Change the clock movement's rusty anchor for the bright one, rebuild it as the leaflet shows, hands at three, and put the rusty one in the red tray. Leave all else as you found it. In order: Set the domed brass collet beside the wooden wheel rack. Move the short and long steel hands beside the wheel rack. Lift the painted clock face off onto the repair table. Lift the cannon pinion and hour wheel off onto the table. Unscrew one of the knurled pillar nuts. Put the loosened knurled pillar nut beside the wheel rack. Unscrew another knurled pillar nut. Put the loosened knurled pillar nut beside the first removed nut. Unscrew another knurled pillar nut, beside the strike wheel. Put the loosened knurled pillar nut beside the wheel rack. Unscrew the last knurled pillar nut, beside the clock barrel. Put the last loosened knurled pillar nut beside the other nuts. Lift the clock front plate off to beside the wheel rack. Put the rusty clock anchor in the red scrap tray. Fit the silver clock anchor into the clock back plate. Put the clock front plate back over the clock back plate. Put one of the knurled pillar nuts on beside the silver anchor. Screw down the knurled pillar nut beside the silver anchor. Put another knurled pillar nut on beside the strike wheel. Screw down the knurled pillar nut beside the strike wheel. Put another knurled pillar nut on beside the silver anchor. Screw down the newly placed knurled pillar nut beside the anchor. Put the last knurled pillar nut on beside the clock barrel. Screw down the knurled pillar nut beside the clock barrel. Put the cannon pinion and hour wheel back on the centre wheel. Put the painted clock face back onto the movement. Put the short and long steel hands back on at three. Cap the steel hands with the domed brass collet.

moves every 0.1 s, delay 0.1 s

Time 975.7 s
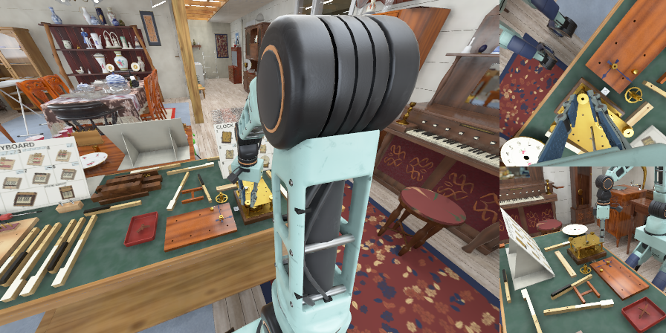C535 R499620362498600501406498534025e514508288

R500500500500515500500
R500500500500515500500
R500500500500515500500
R500500500500512500500
hold
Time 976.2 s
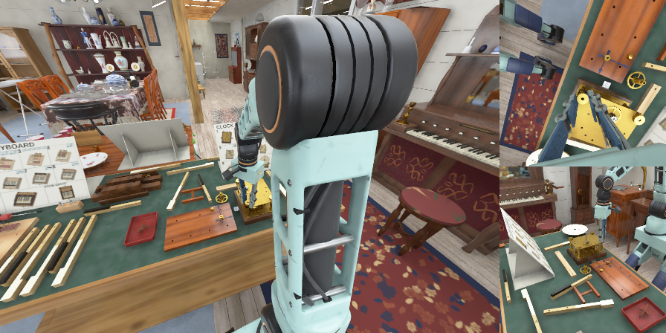C535 R499620362499600501420498559025e513508288

hold
hold
R500500500500508500500
R500500500500521500500
R500500500500531500500
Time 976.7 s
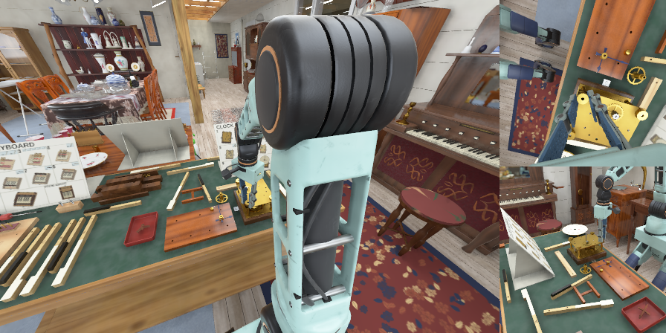C535 R499620362499600501423498564025e513508288

R500500500500533500500
R500500500500533500500
R500500500500533500500
R500500500500534500500
R500500500500534500500
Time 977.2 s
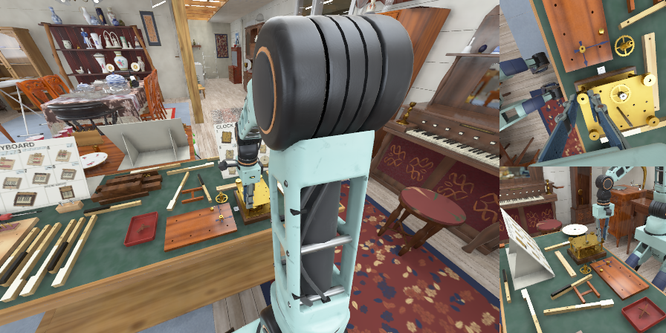C535 R498620362500600502478498597025e512508287

R500500500500533500500
R500500500500533500500
R500500500500533500500
R500500500500533500500
R500500500500533500500
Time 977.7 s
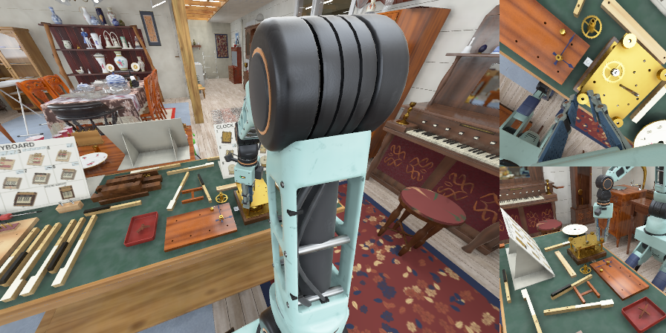C535 R498620362501600501540498591025e512508287

R500500500500534500500
R500500500500534500500
R500500500500525500500
R500500500500511500500
hold
